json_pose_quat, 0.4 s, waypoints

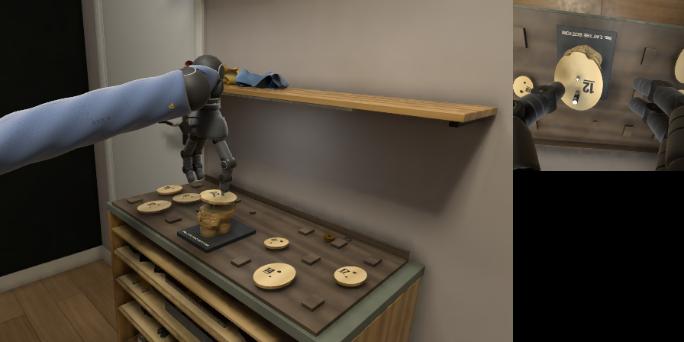R 890 -401 157, 3 0 -100, 21 98 1, 88, tips 0 -56 177, 15 54 178, -15 54 178. Base. Camera 178 -945 441, 83 48 -28, 50 -86 4
{"arm": {"position": [0.890, -0.401, 0.157], "rotation": [0.014, 0.104, 0.994, 0.002], "gripper": 0.088, "thumb": [0.000, -0.056, 0.177], "index": [0.015, 0.054, 0.178], "middle": [-0.015, 0.054, 0.178]}, "base": [0.000, 0.000, 0.000]}

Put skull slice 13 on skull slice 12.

{"arm": {"position": [0.898, -0.284, 0.120], "rotation": [0.011, 0.118, 0.993, 0.012], "thumb": [0.000, -0.056, 0.176], "index": [0.015, 0.055, 0.178]}}
